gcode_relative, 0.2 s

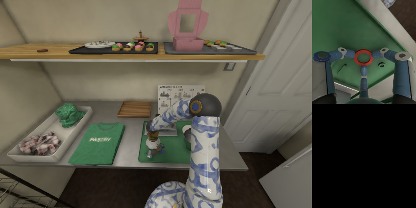R 434 88 7, 0 0 -100, 4 100 0, 43, tips 0 -32 135, 25 14 135, -25 14 135. Base. Camera 26 136 721, 79 -13 -60, -16 -99 0

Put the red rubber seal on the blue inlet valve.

G91 G1 X0.0 Y0.0 Z0.0 A0.0 B0.0 C0.0 S25.5
M100 (thumb) 0.0 2.3 -2.9
M100 (index) -1.6 -1.7 -3.9
M100 (middle) 1.7 -0.8 -3.9
